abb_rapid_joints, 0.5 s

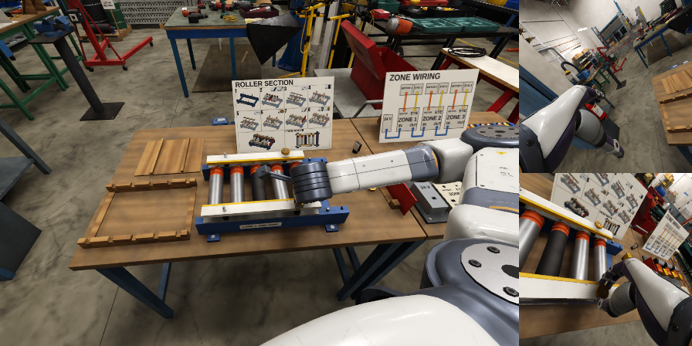R joints 67 70 -89 137 35 -97 117, 409 -312 139, 1 2 -100, 68 -73 0, 22, tips 14 27 124, 24 64 125, 6 64 125, -10 43 56, -22 41 51. L joints 103 98 -63 129 81 -69 35, 441 395 485, 42 0 -91, -91 0 -42, 96, tips 15 12 123, 21 -106 124, 4 -106 125, -13 -107 122, -28 -104 102. Torso joints 791. Base. Camera 121 -37 653, 61 -31 -72, -45 -89 0
T_ROB_R: MoveAbsJ [66.6,69.9,-89.5,137.4,35.2,-97.3,116.5], vmax, fine, tool0;
T_ROB_R: g_MoveTo 22.3;
T_ROB_R: Set_thumb [14.1,27.1,124.1];
T_ROB_R: Set_index [24.1,64.5,125.3];
T_ROB_R: Set_middle [5.8,64.3,124.9];
T_ROB_R: Set_ring [-9.9,42.8,55.7];
T_ROB_R: Set_little [-21.7,41.4,51.1];
T_ROB_L: MoveAbsJ [102.6,97.5,-62.6,128.9,80.5,-69.5,34.6], vmax, fine, tool0;
T_ROB_L: g_MoveTo 96.0;
T_ROB_L: Set_thumb [15.0,12.0,123.1];
T_ROB_L: Set_index [21.1,-105.7,124.2];
T_ROB_L: Set_middle [4.0,-106.2,125.3];
T_ROB_L: Set_ring [-12.6,-106.9,121.5];
T_ROB_L: Set_little [-28.2,-104.4,102.2];
Set_torso [791.2];
Set_base [0.0,0.0,0.0];

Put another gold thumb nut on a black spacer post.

T_ROB_R: MoveAbsJ [75.5,56.0,-95.1,124.5,60.5,-115.7,158.4], vmax, fine, tool0;
T_ROB_R: g_MoveTo 7.6;
T_ROB_R: Set_thumb [19.0,44.4,119.8];
T_ROB_R: Set_index [22.3,55.1,122.4];
T_ROB_R: Set_middle [6.5,57.6,122.4];
T_ROB_R: Set_ring [-10.1,43.1,55.3];
T_ROB_R: Set_little [-21.1,41.0,51.6];
T_ROB_L: MoveAbsJ [99.7,98.0,-60.6,129.3,80.4,-68.5,34.8], vmax, fine, tool0;
Set_torso [793.8];
